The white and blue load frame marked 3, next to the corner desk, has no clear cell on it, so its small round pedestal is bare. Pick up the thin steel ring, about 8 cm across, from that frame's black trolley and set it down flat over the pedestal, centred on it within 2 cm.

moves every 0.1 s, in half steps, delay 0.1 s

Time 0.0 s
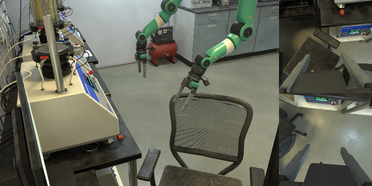C527 R498667644500600500465500594080e540562653 L543666540455588484466500594080e619579568

hold
B500501498
B499503492
B498507484
B496510475
B495514467
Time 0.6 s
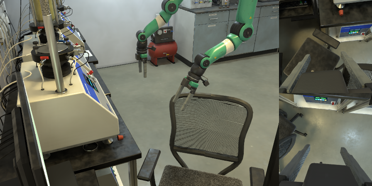C527 R499667645500600500467500595080e542562653 L542666540455588485468500595080e619579566

B495517459
B494520452
B494523445
B493526439
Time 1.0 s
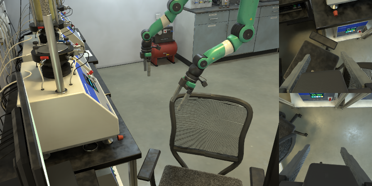C527 R507667651500600500478500598080e550562654 L538666542453588490478500598080e617579560

B492528433
B491530427
B491532422
B491534419
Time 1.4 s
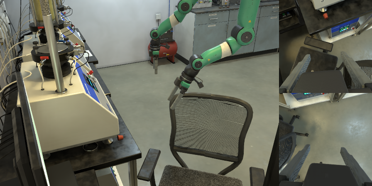C527 R522667659500600500497500600080e565562654 L532666546452588498497500600080e613579549

B491536416
B491536414
B491537412
B490537411
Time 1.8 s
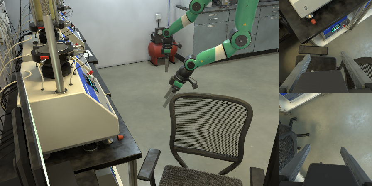C527 R542667664500600500520500598080e583562649 L525666552453588510520500598080e605579536

B490537411
B490537412
B491536414
B491535417
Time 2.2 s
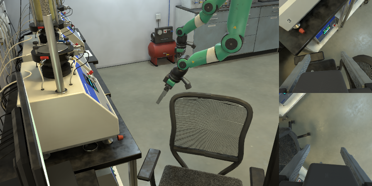C527 R565667665500600500544500590080e600562640 L520666561457588521544500590080e593579525

B491533421
B491532424
B492530429
B493527434
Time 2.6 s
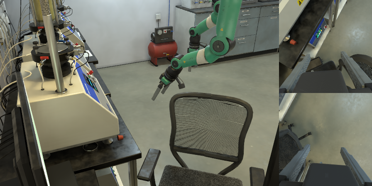C527 R585667660500600500563500577080e614562629 L518666569463588530563500577080e581579518

B493524441
B493522447
B494519455
B495516462
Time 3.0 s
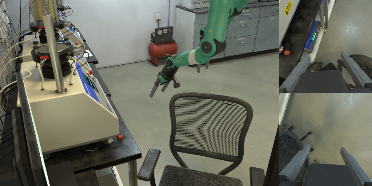C527 R599667654500600500576500565080e622562618 L517666576469588536576500565080e570579514

B496512470
B497509478
B498506486
hold
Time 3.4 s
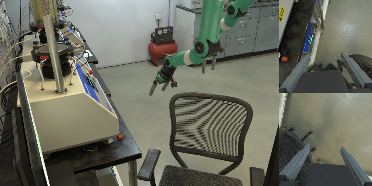C527 R606667650500600500581500558080e626562612 L517666579472588539581500558080e565579513

hold
hold
hold
L497498499500500500460
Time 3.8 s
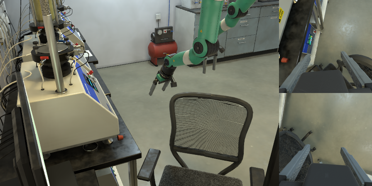C527 R607667649500600500582500557080e626562611 L517666580473588539582500557080e564579513

L489494490501498502460
L477486482503496503460
L467482471504492505460
L458478466504490505471
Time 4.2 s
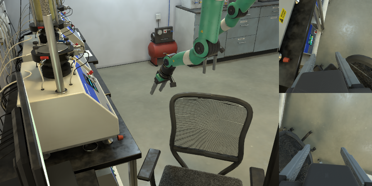C527 R607667649500600500582500557080e626562611 L515664578471587540581500558044e564579512

L453478460505490506500
L449476455505490506500
L445474450508488507500
L438472451508488507500
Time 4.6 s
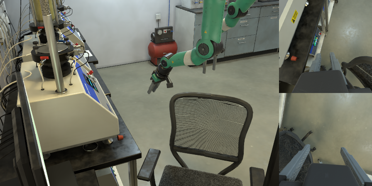C527 R607667649500600500582500557080e626562611 L509661573468585541579500562022e567579509

L434470451508486507500
L431466448506486508500
L431464448507486510500
L430462446507484510500
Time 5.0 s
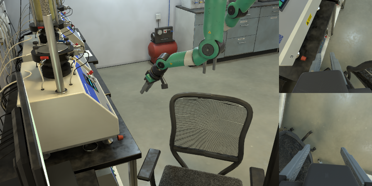C527 R607667649500600500582500557080e626562611 L498656563461582542573501568022e569579509

L429462444509484509500
L427462441509484509500
L425460435509484509500
L425460431509484509500
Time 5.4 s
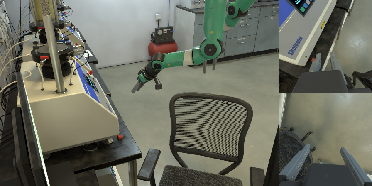C527 R607667649500600500582500557080e626562611 L488650556454578542568501573022e569579510

L425458431509484509500
L425458431509484509500
L424454433507482510500
L422450434508482512500
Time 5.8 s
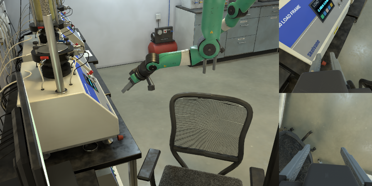C527 R607667649500600500582500557080e626562611 L474643543446573542561500579022e566579511

L421450432506484513500
L423452431508486512500
L426454432506486513500
L428454433506486513500
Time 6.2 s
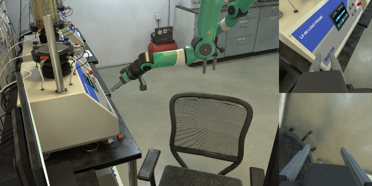C527 R607667649500600500582500557080e626562611 L464636534439568540555500584022e560579511

L430454437505486511500
L431454439505486511500
L434456442505486511500
L439456442505486511500
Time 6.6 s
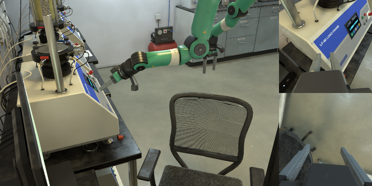C527 R607667649500600500582500557080e626562611 L451628522431562537548501588022e553578509

L441458443505488511500
L443458442505488511500
L447460445505490511500
L452464447504490509500
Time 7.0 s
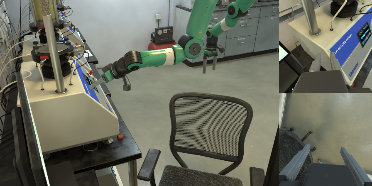C527 R607667649500600500582500557080e626562611 L441621513425557534542501591022e547577507

L454466451504490509500
L456468456503490507500
L461470463503492507500
L466472469502492505500
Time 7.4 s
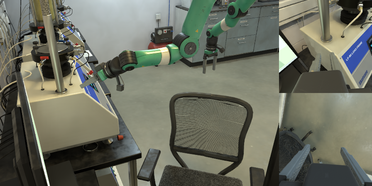C527 R607667649500600500582500557080e626562611 L434615505421552531537500593022e542575504

L478478479
L488488488
hold
hold
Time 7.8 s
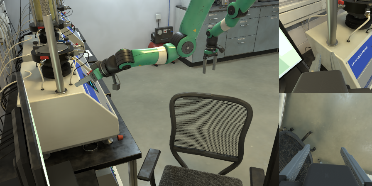C527 R607667649500600500582500557080e626562611 L431612502419550529534500594022e538574502

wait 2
R500504500e500504500 L500504500
R500510500e500510500 L500510500
R500518500e500518500 L500518500e500518500
R500526500e500528500 L500526500e500528500
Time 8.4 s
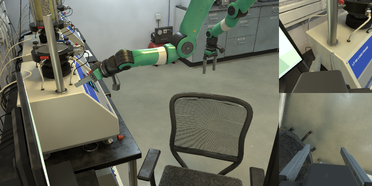C527 R607668649500600500582500557080e626563611 L431613502419550529534500594022e538574502

R500536500e500536500 L500536500e500536500
R500546500e500546500 L500544500e500546500
R500554500e496546506 L500554500e500552500
R499560503e490536522 L500560500e500556500
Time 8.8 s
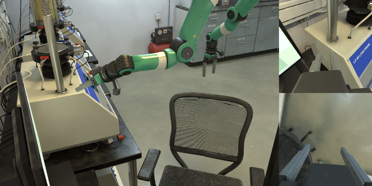C527 R607673649500600500582500557080e626568611 L431619502419550529534500594022e538579502

R499568503e489538520 L500568500e499558498
R499570503e493546514 L500570500e499560498
R500568500e499558503 L500568500e499560498
R500566500e500560500 L500564500e500560500
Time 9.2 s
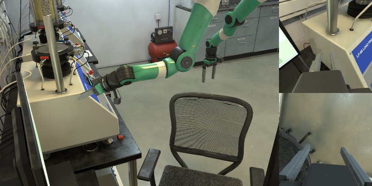C527 R607684649500600501582500557080e624575613 L430630502419550529534500594022e538589502

R499566503e501562497 L500564500e500560500
R498564501e500562500 L500562500e500560500
R499564503e500560500 L500562500e500560500
R499562503e500560500 L500560500e500560500
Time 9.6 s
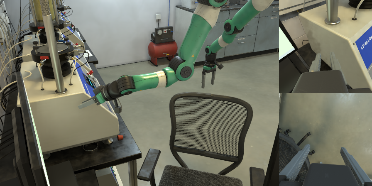C527 R607694649500600501582499557080e625585613 L430640502419550529534500594022e538599502

R499562503e500560500 L500560500e500560500
R499564503e500562500 L500560500e500560500
R498564501e500562500 L500562500e500560500
R498566501e501562497 L500562500e500560500
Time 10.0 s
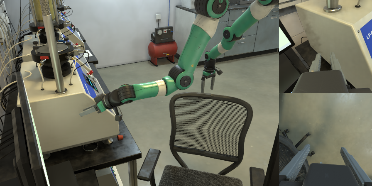C527 R607704649500600501582499557080e624595614 L430650502419550529534500594022e538609502

R500566500e501562497 L500564500e500560500
R501566502e501562497 L500564500e500560500
R499566503e502562499 L500564500e500560500
R499562503e500560500 L500560500e500560500
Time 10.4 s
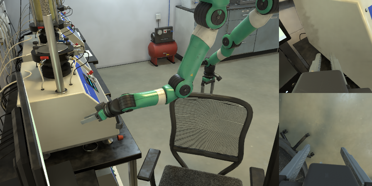C527 R607713649500600501582499557080e624605613 L430659502419550529534500594022e538619502

R499562503e500560500 L500560500e500560500
R499562503e500560500 L500560500e500560500
R499564503e500560500 L500562500e500560500
R499564503e500560500 L500562500e500560500
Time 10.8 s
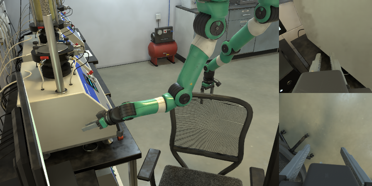C527 R607724649500600501582499557080e624615613 L430670502419550529534500594022e538629502

R498564501e500560500 L500562500e500560500
R498566501e501562497 L500564500e500560500
R500564500e500562500 L500562500e500560500
R500564500e502562499 L500562500e500560500
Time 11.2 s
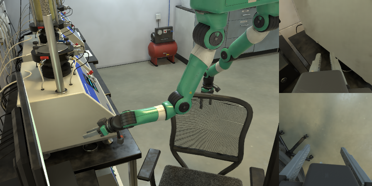C527 R607734649500600501582499557080e624625614 L430680502419550529534500594022e538639502

R501564502e500560500 L500560500e500560500
R499566503e501562497 L500564500e500560500
R499564503e500560500 L500562500e500560500
R499564503e501562497 L500564500e500560500
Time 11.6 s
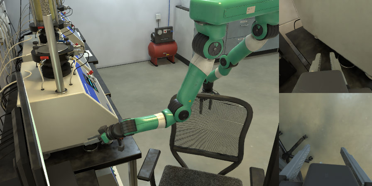C527 R607744649500600501582499557080e624635614 L430690502419550529534500594022e538649502

R499564503e500560500 L500560500e500560500
R499562503e500560500 L500560500e500560500
R500560500e500560500 L502558499e502560499
R498554501e506572489 L502552499e502562499
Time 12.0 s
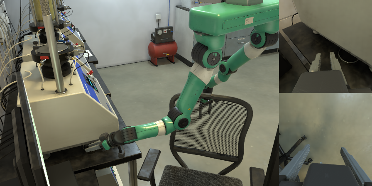C527 R607754649500600501582499557080e624645614 L430700502419550529534500594022e538659502

R498546501e512576477 L500544500e503554501
R500536500e510562478 L500536500e500542500
R500526500e506540489 L500526500e500528500
R500516500e503520497 L500516500e500516500
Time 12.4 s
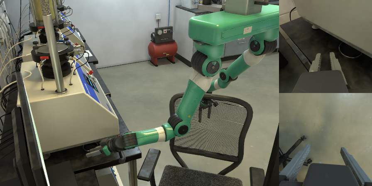C527 R607761649500600500582500557080e626656611 L431707502419550529534500594022e538668502

hold
L500504500
hold
hold
hold
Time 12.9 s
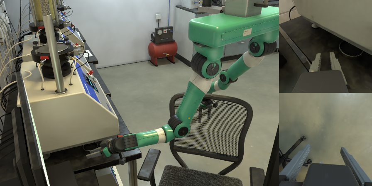C527 R607763649500600500582500557080e626658611 L431708502419550529534500594022e538670502

hold
L498500505500502500500
L496500511500504500500
L494500516500508500500
L494500516500508500500
L496502515500508500500
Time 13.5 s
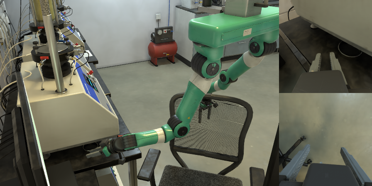C527 R607763649500600500582500557080e626658611 L430708503419550530535500594022e538670502

L498502514500508500500
L497502517499508498500
L497502517499510498500
L497502517499510498500
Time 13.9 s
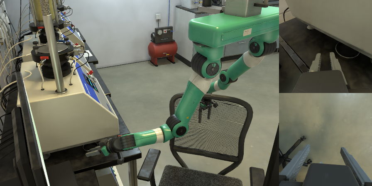C527 R607763649500600500582500557080e626658611 L429708505421550534540500592022e536669502

L496504515500510500500
L496502515500508500500
L494504516500508500500
L495504518499508498500
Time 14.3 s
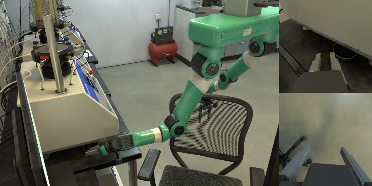C527 R607763649500600500582500557080e626658611 L429709508423551538544500590022e534668501

L495506518499510498500
L495506518501510497500
L493504514500510500500
L492504512500508500500
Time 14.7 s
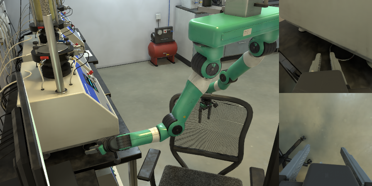C527 R607763649500600500582500557080e626658611 L428709511425552542549500587022e531667501

L492506512499510498500
L492506512499510498500
L493504514499510498500
L493504514499510498500
